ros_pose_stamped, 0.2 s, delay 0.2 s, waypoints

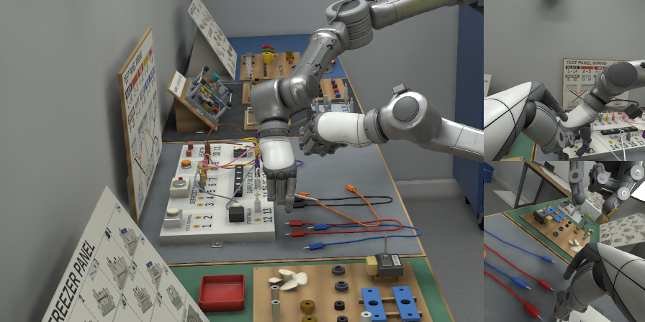R 629 239 63, -1 0 -100, -5 100 0, 12, tips 16 31 122, 18 71 124, 7 47 80, -11 44 71. L 572 275 204, 36 -62 -70, -92 -13 -36, 10, tips 15 -32 134, 17 -70 135, 7 -47 80, -11 -43 71. Base. Camera 663 1783 734, 3 -94 -34, -100 -2 -5
right_pose: {position: {x: 0.6288, y: 0.2389, z: 0.0630}, orientation: {x: 0.026, y: -1.000, z: 0.001, w: 0.004}}
right_gripper: {position: 0.0118}
right_thumb: {thumb_x: 0.0164, thumb_y: 0.0309, thumb_z: 0.1224}
right_index: {index_x: 0.0179, index_y: 0.0714, index_z: 0.1239}
right_middle: {middle_x: 0.0068, middle_y: 0.0465, middle_z: 0.0799}
right_ring: {ring_x: -0.0108, ring_y: 0.0436, ring_z: 0.0708}
left_pose: {position: {x: 0.5717, y: 0.2749, z: 0.2040}, orientation: {x: 0.652, y: -0.651, z: 0.377, w: 0.099}}
left_gripper: {position: 0.0105}
left_thumb: {thumb_x: 0.0155, thumb_y: -0.0317, thumb_z: 0.1341}
left_index: {index_x: 0.0167, index_y: -0.0701, index_z: 0.1352}
left_middle: {middle_x: 0.0069, middle_y: -0.0467, middle_z: 0.0800}
left_ring: {ring_x: -0.0106, ring_y: -0.0433, ring_z: 0.0713}
base: {forward: 0.0000, left: 0.0000, turn_left: 0.000}

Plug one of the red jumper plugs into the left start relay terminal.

right_pose: {position: {x: 0.6335, y: 0.2514, z: 0.0487}, orientation: {x: 0.040, y: -0.999, z: 0.002, w: -0.001}}
right_gripper: {position: 0.0117}
right_thumb: {thumb_x: 0.0164, thumb_y: 0.0304, thumb_z: 0.1224}
right_index: {index_x: 0.0179, index_y: 0.0719, index_z: 0.1239}
right_middle: {middle_x: 0.0068, middle_y: 0.0466, middle_z: 0.0801}
right_ring: {ring_x: -0.0108, ring_y: 0.0436, ring_z: 0.0705}
left_pose: {position: {x: 0.5715, y: 0.2751, z: 0.2034}, orientation: {x: 0.652, y: -0.651, z: 0.376, w: 0.100}}
left_gripper: {position: 0.0116}
left_thumb: {thumb_x: 0.0153, thumb_y: -0.0317, thumb_z: 0.1341}
left_index: {index_x: 0.0160, index_y: -0.0703, index_z: 0.1353}
left_middle: {middle_x: 0.0068, middle_y: -0.0467, middle_z: 0.0800}
left_ring: {ring_x: -0.0106, ring_y: -0.0433, ring_z: 0.0714}
base: {forward: 0.0000, left: 0.0001, turn_left: 0.001}
